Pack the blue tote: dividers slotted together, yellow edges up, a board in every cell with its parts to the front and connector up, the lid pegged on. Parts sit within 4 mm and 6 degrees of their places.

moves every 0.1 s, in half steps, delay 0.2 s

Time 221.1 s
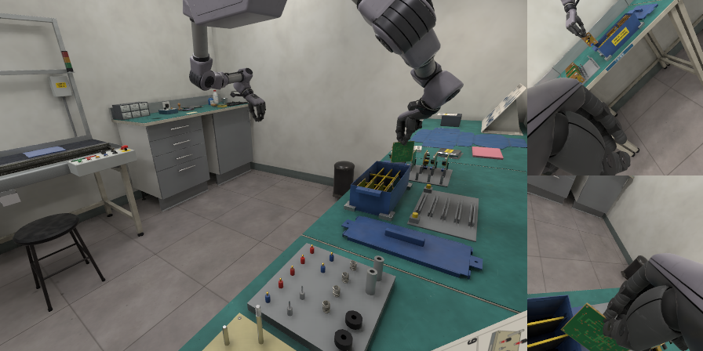C521 R622563479498600509484491598000t515543623i521554625m505553624r488543556l472540551e574480405 L488557614510599498431509572008t515465624i521442625m505442625r489460566l473462559e431499567

R498502484501464501500
R497502483501464501500
R498502482500464500500
R497502480500464500500
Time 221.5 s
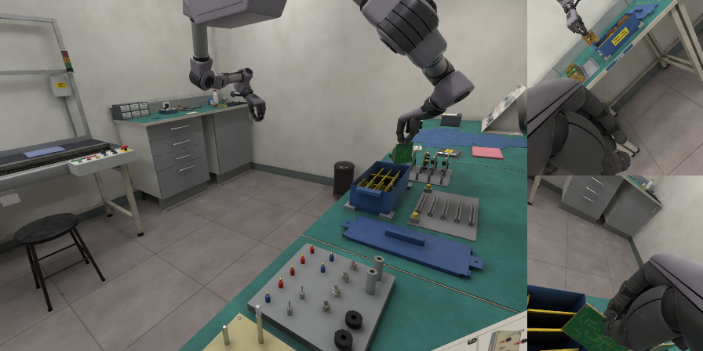C521 R621563475495599510460489591000t515543623i521554625m505553624r488543556l472540551e577480408 L488557614510599498431509572008t515465624i521442625m505442625r489460566l473462559e431499567

R498502482500464500500
R500502480500464500500
R498502482500464500500
R498502482501466501500
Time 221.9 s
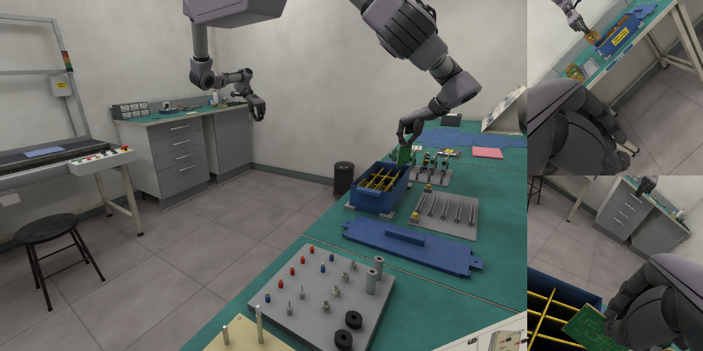C521 R620564471493599509438489578000t515543623i521554625m505553624r488543556l472540551e579483413 L488557614510599498431509572008t515465624i521442625m505442625r489460566l473462559e431499567

R498502484501468501500
R500500489499476501500
R500500494499484501500
hold
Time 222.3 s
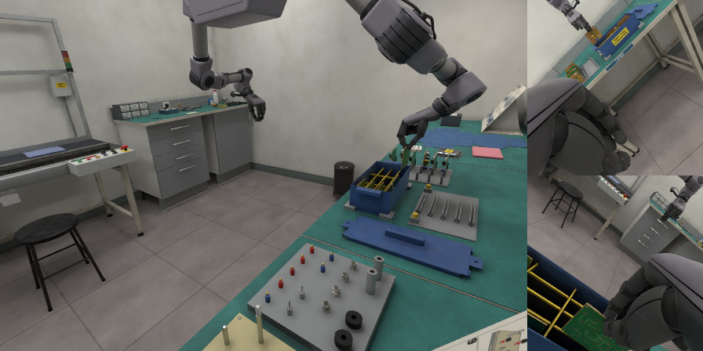C521 R620564468491599508421488561000t515543623i521554625m505553624r488543556l472540551e581485419 L488557614510599498431509572008t515465624i521442625m505442625r489460566l473462559e431499567

R500500497
R501500499499500499500
hold
hold
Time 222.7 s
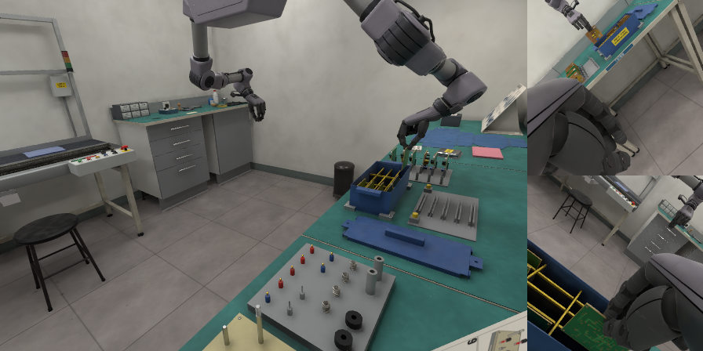C521 R620564467490599507419487557000t515543623i521554625m505553624r488543556l472540551e582486421 L488557614510599498431509572008t515465624i521442625m505442625r489460566l473462559e431499567

R500500500501500501500
R500502497
R503504494503498503500
R504504493504498504500
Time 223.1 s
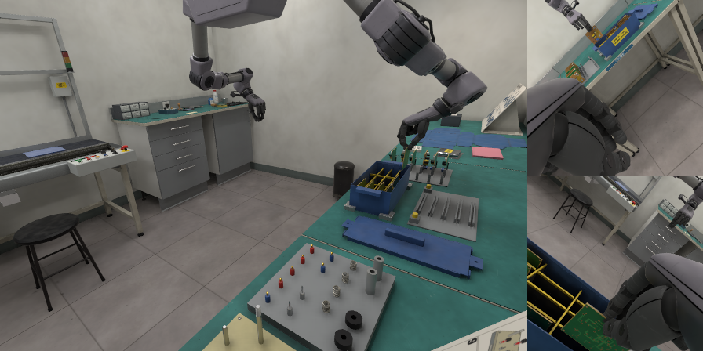C521 R620564467490599507419487557000t515543623i521554625m505553624r488543556l472540551e582486421 L488557614510599497431509572008t515465624i521442625m505442625r489460566l473462559e431499567

R504506493506500506500
R504510493503500506500t506531483i498481491m500485492
R503518494502498504500
R501524499
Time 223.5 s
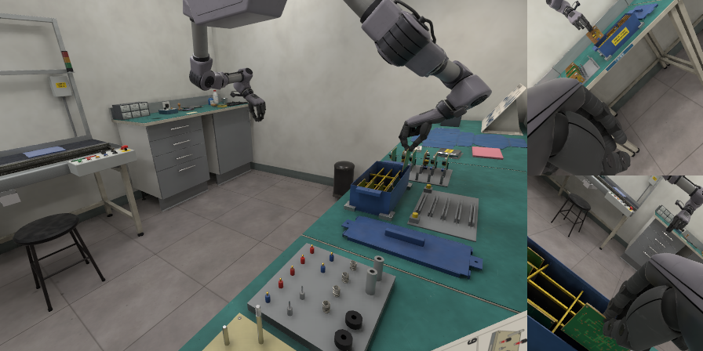C521 R620565466487599511419483556000t515543623i521554625m505553624r488543556l472540551e583486423 L488557614510599498431509572008t515465624i521442625m505442625r489460566l473462559e431499567

R500530500501500501500
R503530500
R503530500501500501500
R501528499501500501500
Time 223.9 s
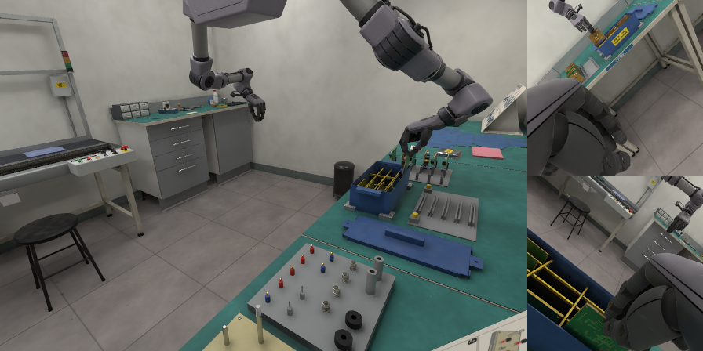C521 R621571465485598512419481555000t515543623i521554625m505553625r488543556l472540551e584488429 L488557614510599498431509572008t515465624i521442625m505442625r489460566l473462559e431499567

R501526499501500501500
R501524499501500501500
R501516501
R499510501
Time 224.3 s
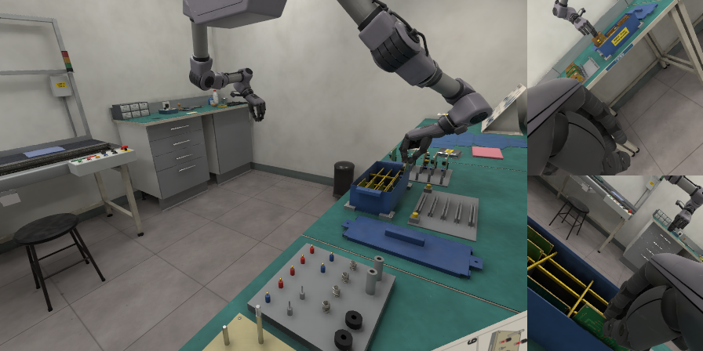C521 R621576465483598513419479555000t515543623i521554625m505553625r488543556l472540551e586489437 L488557614510599498431509572008t515465624i521442625m505442625r489460566l473462559e431499567

hold
hold
hold
R501500499
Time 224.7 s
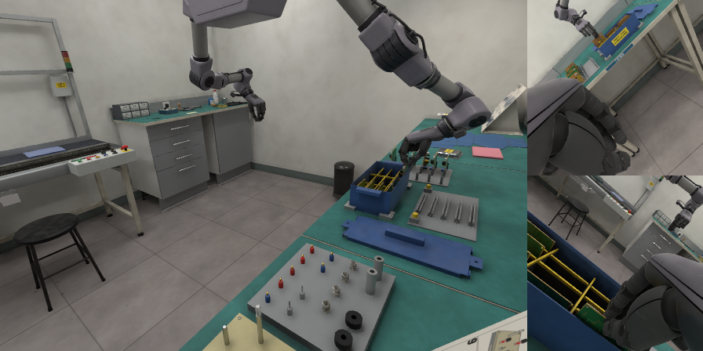C521 R621578465483598513419479555000t515543623i521554625m505553625r488543556l472540551e587489441 L488557614510599498431509572008t515465624i521442625m505442625r489460566l473462559e431499567

R503504497
R503506497
R501508499
R501510499
R501510499
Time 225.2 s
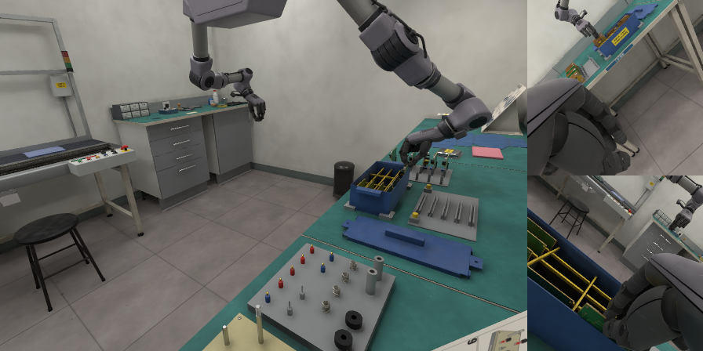C521 R621579465483598513419479555000t515543623i521553625m505553625r488543556l472540551e588489443 L488557614510599498431509572008t515465624i521442625m505442625r489460566l473462559e431499567

R500506500
hold
hold
hold
